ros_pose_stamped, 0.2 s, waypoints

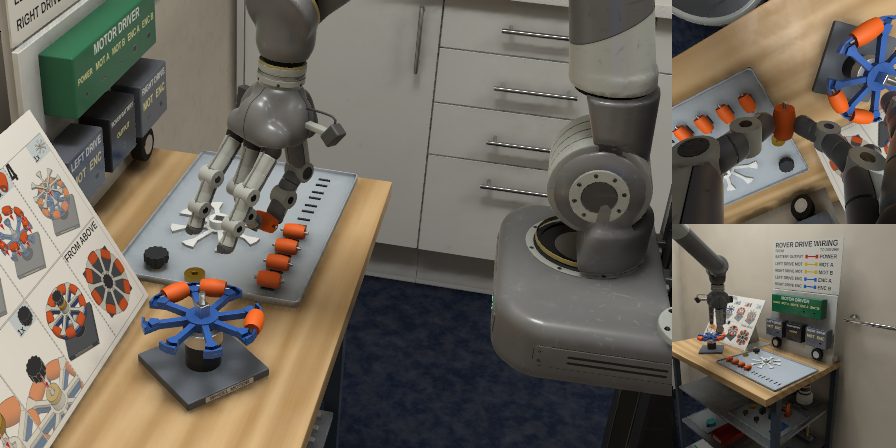R 469 13 962, 7 9 -99, 52 84 12, 16, tips 0 -21 176, 30 98 176, 0 19 178, -30 94 176. Camera 221 1160 1640, 12 -85 -51, -99 -16 5
pose: {position: {x: 0.4688, y: 0.0130, z: 0.9622}, orientation: {x: 0.274, y: 0.960, z: 0.055, w: 0.020}}
gripper: {position: 0.0161}
thumb: {thumb_x: 0.0000, thumb_y: -0.0207, thumb_z: 0.1758}
index: {index_x: 0.0303, index_y: 0.0977, index_z: 0.1755}
middle: {middle_x: 0.0000, middle_y: 0.0187, middle_z: 0.1777}
ring: {ring_x: -0.0303, ring_y: 0.0942, ring_z: 0.1759}

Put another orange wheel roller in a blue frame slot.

pose: {position: {x: 0.4706, y: 0.0696, z: 0.9586}, orientation: {x: 0.329, y: 0.942, z: 0.062, w: 0.023}}
gripper: {position: 0.0014}
thumb: {thumb_x: 0.0000, thumb_y: -0.0101, thumb_z: 0.1713}
index: {index_x: 0.0303, index_y: 0.0974, index_z: 0.1757}
middle: {middle_x: 0.0000, middle_y: 0.0018, middle_z: 0.1707}
ring: {ring_x: -0.0303, ring_y: 0.0940, ring_z: 0.1759}
